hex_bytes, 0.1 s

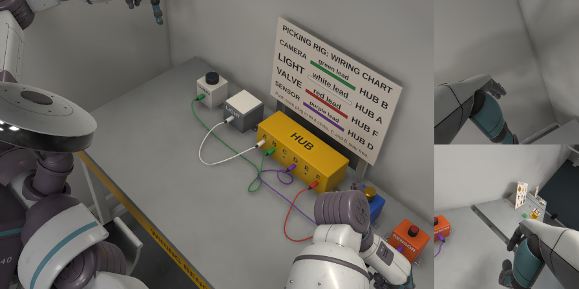R 349 1008 493, 0 100 0, 85 0 -53, 12, tips 24 35 133, 26 81 135, 9 54 92. L -244 932 1465, 1 100 1, 66 0 -75, 119, tips 22 14 152, 30 -130 154, 6 -130 154. Base. Camera 1209, 0 74 67, 100 0 0

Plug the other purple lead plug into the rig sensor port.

7F87FC7F8800800800E64800800800800800800800800800800800800800800800000800800800800800800800800800800800800
